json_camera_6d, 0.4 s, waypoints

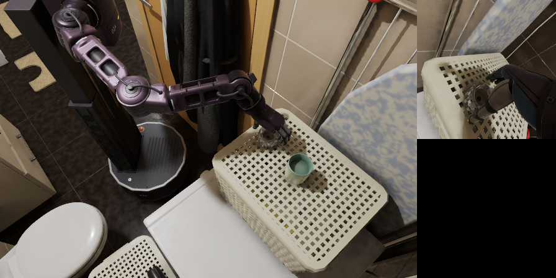R 186 -22 835, 10 53 84, 89 32 -32, 81, tips 13 -9 104, 17 85 106, 4 88 105, -10 89 102, -24 87 86. Camera 1011, -4 -51 -86
{"arm": {"position": [0.186, -0.022, 0.835], "rotation": [0.439, -0.782, 0.443, 0.892, 0.322, -0.316], "gripper": 0.081, "thumb": [0.013, -0.009, 0.104], "index": [0.017, 0.085, 0.106], "middle": [0.004, 0.088, 0.105], "ring": [-0.010, 0.089, 0.102], "little": [-0.024, 0.087, 0.086]}}

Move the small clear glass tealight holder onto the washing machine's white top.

{"arm": {"position": [0.187, -0.013, 0.850], "rotation": [0.435, -0.783, 0.445, 0.893, 0.314, -0.321], "gripper": 0.072, "thumb": [0.013, -0.002, 0.105], "index": [0.018, 0.086, 0.106], "middle": [0.004, 0.084, 0.105], "ring": [-0.010, 0.084, 0.102], "little": [-0.024, 0.085, 0.088]}}
